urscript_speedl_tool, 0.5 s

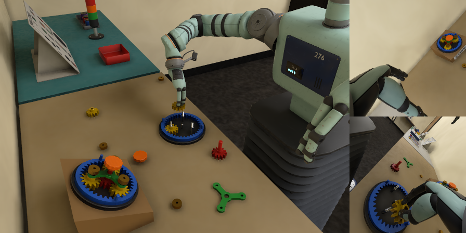R 18 527 801, -1 100 0, 12 0 -99, 10, tips 12 29 104, 18 50 105, 4 53 105. L 213 246 279, 0 100 0, 90 0 44, 81, tips 13 10 103, 18 -89 104, 3 -90 105. Base. Camera 620, 0 60 80, 100 0 0

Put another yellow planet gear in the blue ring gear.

speedl(in_tool([0.028, 0.002, 0.022, 0.00, 0.00, -0.08]), a=5) # right
rq_move(255) # right
set_thumb([0.000, -0.010, 0.005]) # right
set_index([0.000, 0.006, 0.002]) # right
set_middle([0.000, 0.000, 0.000]) # right
speedl(in_tool([0.000, -0.001, 0.000, 0.00, 0.00, 0.00]), a=5) # left
rq_move(0) # left
set_thumb([0.000, 0.000, 0.000]) # left
set_index([0.000, 0.000, 0.000]) # left
set_middle([0.000, 0.000, 0.000]) # left
set_base([0.000, 0.000, 0.000])
